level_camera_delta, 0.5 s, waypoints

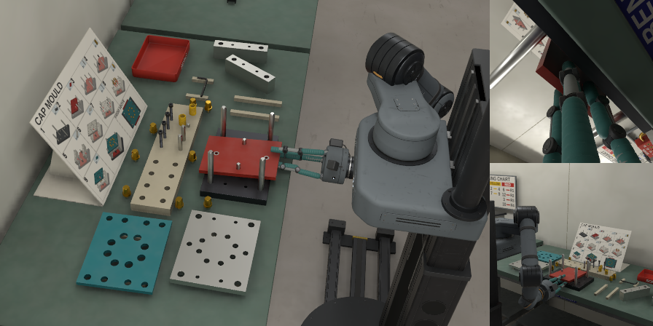R 132 1261 1330, -99 -1 17, -1 100 1, 29. Base. Camera 1304, 3 70 72, 100 -4 0

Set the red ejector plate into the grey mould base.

R517506494500499499504 B500500500
